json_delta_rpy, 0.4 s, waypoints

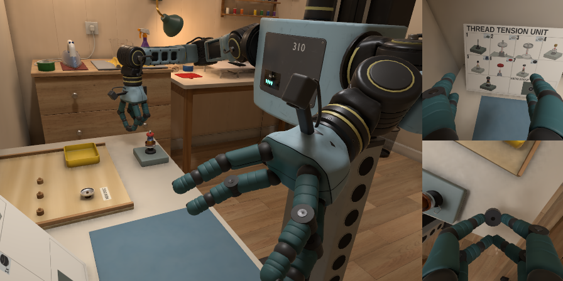R 373 -418 74, 0 1 -100, 45 -89 -1, 21, tips 19 -18 131, 19 20 131, -19 6 126, -19 -6 126. L 480 360 251, 88 9 -47, 11 -99 0, 112, tips 19 66 131, 19 -66 131, -19 -66 131, -19 66 131. Base. Camera 603 543 428, -44 -81 -38, -89 46 6

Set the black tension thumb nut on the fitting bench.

{"right": {"position": {"x": -1.0, "y": -3.3, "z": -22.9}, "rotation": {"roll": -0.2, "pitch": -0.2, "yaw": -18.3}, "grip": 0.06, "thumb": {"thumb_x": -0.2, "thumb_y": 15.3, "thumb_z": -6.0}, "index": {"index_x": 1.0, "index_y": -24.0, "index_z": -10.0}, "middle": {"middle_x": 0.0, "middle_y": -9.0, "middle_z": -4.6}, "ring": {"ring_x": 0.0, "ring_y": 9.0, "ring_z": -4.4}}, "left": {"position": {"x": -0.1, "y": 0.0, "z": 0.0}}, "base": {"forward": -0.1, "left": 0.1, "turn_left": 0.0}}
